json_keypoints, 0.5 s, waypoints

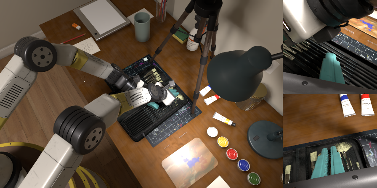R 878 77 31, 67 2 -74, 3 -100 0, 7. L 753 74 34, 38 -76 -52, -90 -44 -1, 0. Camera 486 -237 956, 24 39 -89, 82 -57 -3
{"right": {"points": [797.8, 75.0, 120.3, 878.1, 90.7, 31.5, 878.8, 63.6, 31.4]}, "left": {"points": [707.1, 166.1, 96.3, 743.8, 70.0, 33.8, 761.7, 78.8, 33.9]}}

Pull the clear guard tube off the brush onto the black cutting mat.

{"right": {"points": [798.3, 74.4, 121.9, 879.3, 86.8, 33.7, 879.9, 66.8, 33.7]}, "left": {"points": [705.8, 167.5, 90.1, 741.7, 72.6, 25.2, 759.7, 81.6, 25.2]}}
